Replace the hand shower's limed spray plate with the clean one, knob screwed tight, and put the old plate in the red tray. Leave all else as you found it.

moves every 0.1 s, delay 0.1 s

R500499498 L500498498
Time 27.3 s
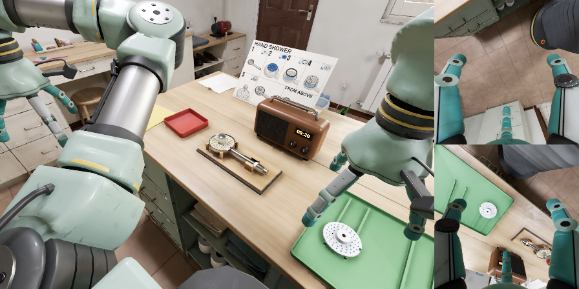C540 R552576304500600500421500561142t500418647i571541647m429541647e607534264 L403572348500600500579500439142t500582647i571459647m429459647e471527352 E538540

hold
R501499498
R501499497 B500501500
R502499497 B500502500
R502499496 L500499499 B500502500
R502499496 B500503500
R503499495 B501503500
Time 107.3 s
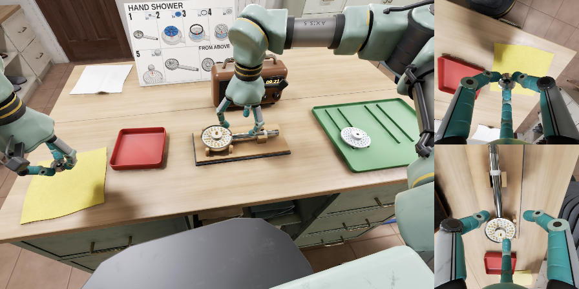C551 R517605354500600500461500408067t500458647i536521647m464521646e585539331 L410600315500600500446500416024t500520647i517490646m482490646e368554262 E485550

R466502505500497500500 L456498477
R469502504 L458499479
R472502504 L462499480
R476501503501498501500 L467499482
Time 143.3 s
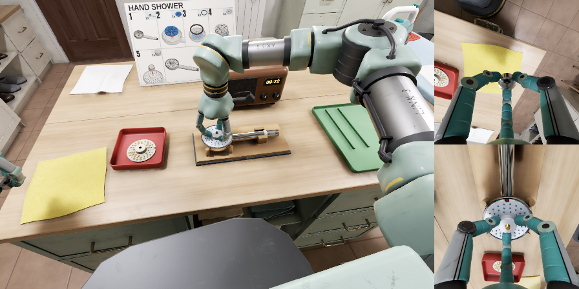C551 R501618357501600501462501407027t500479647i520512647m483510646e567547337 L390600305500600500446500416024t500520647i517490646m482491646e360553242 E485550

hold
R501501499 Li490507495m511507494
hold
R501501499
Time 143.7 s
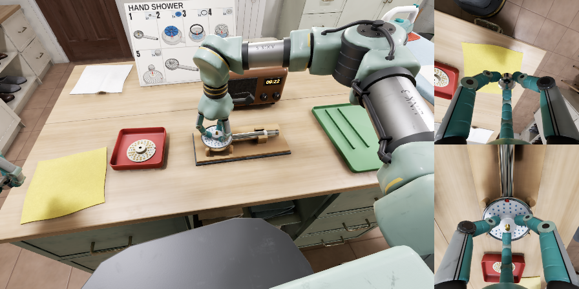C551 R501618357501600501462501407027t500479647i520512647m483510646e567547337 L390600305500600500446500416024t500520647i517490646m482490646e360553242 E485550

Rt501514494
Rt501514494
Rt501514494
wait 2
Rt501507497i491493496m506496497
R502500499t500499500i499500500m501500500
R502499499t500498500i501501500m499501500
Rt500498500i502501500m498501500
Rt500497500i503502500m497502500
R501498499t500492500i507504500m492505500
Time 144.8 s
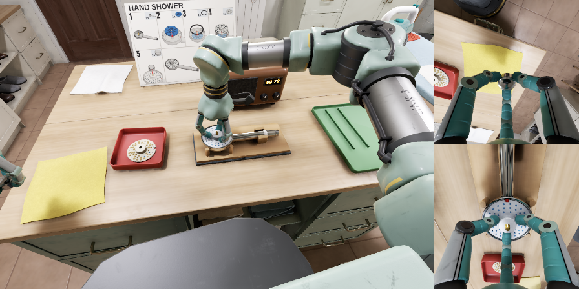C551 R501618357501600501462501407032t500476647i522513646m481511646e567547337 L390600305500600500446500416024t500520647i517491646m483490646e360553242 E485550

R501496499t500482499i516509500m483510500
R501494499t500484499i517509499m482510499
R501490499t500492500i508504500m490505500
R501486499t500499500i499499500m498501500
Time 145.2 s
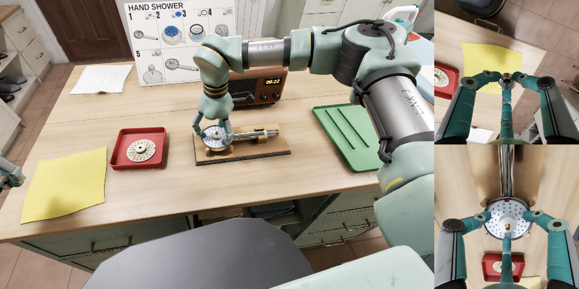C551 R501618357501600501462501407062t500461646i535520647m468519646e567547337 L390600305500600500446500416024t500520647i517491646m483490646e360553242 E485550

R501482499m502499501
R501481499t500501500
R501484499
hold
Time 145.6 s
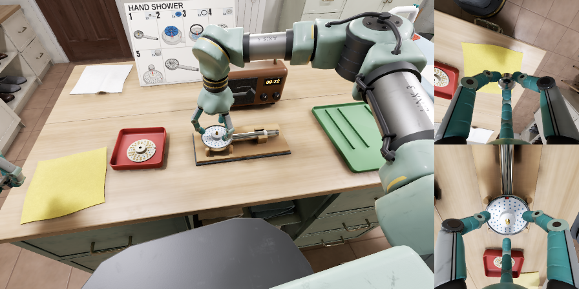C551 R501614357501600501462501407064t500460646i534520646m466520647e567544337 L390600305500600500446500416024t500520647i517491646m483490646e360553242 E485550

hold
hold
hold
R506492499500499500500 L509499503
R511486498499498501500 L517499507
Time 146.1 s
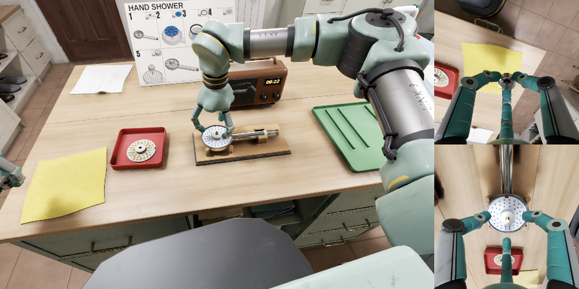C551 R501611357501600501462501407063t500461646i534520646m466520647e568543337 L390600305500600500446500416024t500520647i517491646m483490646e360553242 E485550

R517482498 L525499511
R522484497499498501500 L530499513
R527488497e522492494 L535499514
R530492496e525494493 L537499516
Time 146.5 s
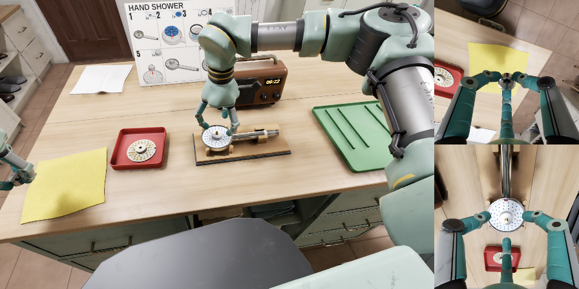C551 R504608357500600500464500407063t500461646i534520646m466520647e572541336 L396600308500600500446500416024t500520647i517491646m483490646e362553247 E485550

R535495496e530495491 L540498517
R538497495 L541498519
R542497495 L544498520
R544497495 L546498520
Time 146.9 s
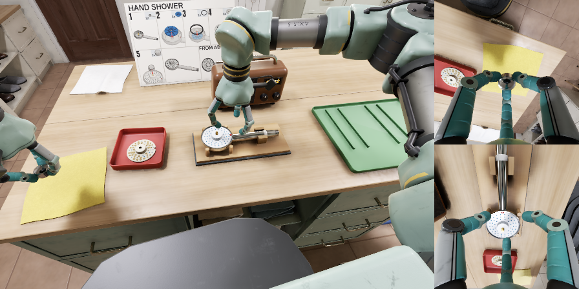C551 R514606356500600500465500407063t500461646i534520646m466520647e580539333 L406600313500600500446500416024t500520647i517491646m483490646e366554257 E485550

R546497495 L548499521
R548498495 L549499521
R549498495 L549500522
R550498495 L550500522
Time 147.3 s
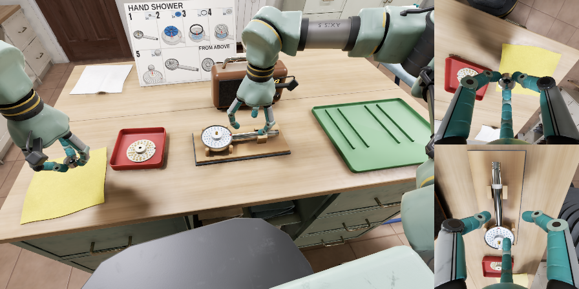C551 R527605355500600500465500407063t500461646i534520646m466520647e592539328 L420600320500600500446500416024t500520647i517491646m483490646e372555270 E485550

R550498495 L550500522
R549498495500500500500 L551500522
R547498495 L551501522
R545498495 L552501522
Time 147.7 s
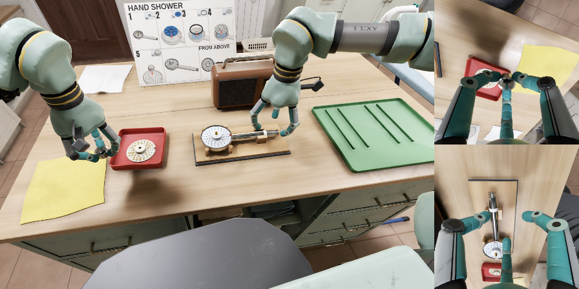C551 R542605354500600500465500406063t500461646i534520646m466520647e604539321 L435600327500600500446500416024t500520647i517491646m483490646e382555282 E485550

R541499495 L551501522
R536499495 L551501522
R525499496 L550501521
L550501521
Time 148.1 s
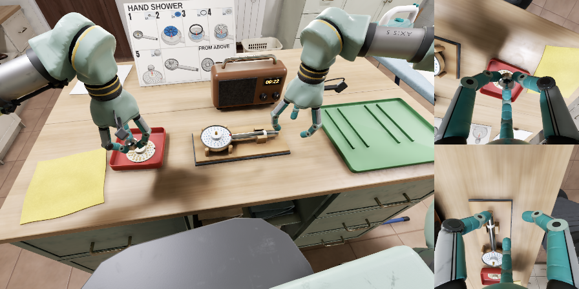C551 R554605353500600500465500406063t500461646i534520646m466520647e613540314 L450601334500600499446499416024t500520647i517491646m483490646e395556293 E485550

L548502520
L547502520
L546502520
L546501520
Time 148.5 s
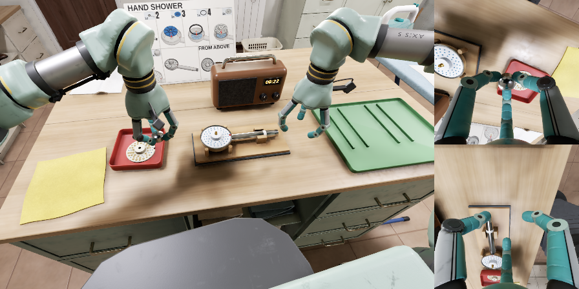C551 R558605352500600500465500406063t500461646i534520646m466520647e616541312 L465602340500600499446499416024t500520647i517491646m483490646e408556301 E485550

L544501519
L543502518
L540503517
L539504516
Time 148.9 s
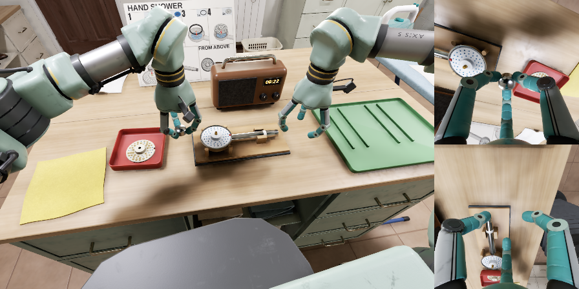C551 R558605352500600500465500406063t500461646i534520646m466520647e616541312 L479603347500600499446499416024t500520647i517491646m483490646e422555306 E485550

L536507515
L534511514
L531514512t500489495i490506495m510507495
L529516511
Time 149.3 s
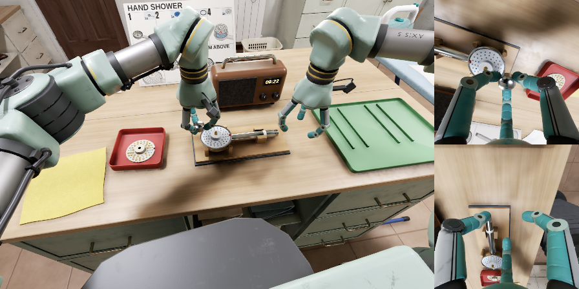C551 R558605352500600500465500406063t500461646i534520646m466520647e615541312 L490605352500600499446499416024t500520647i517491646m483490646e435556309 E485550

L526515509
L522514508
L515509505
hold
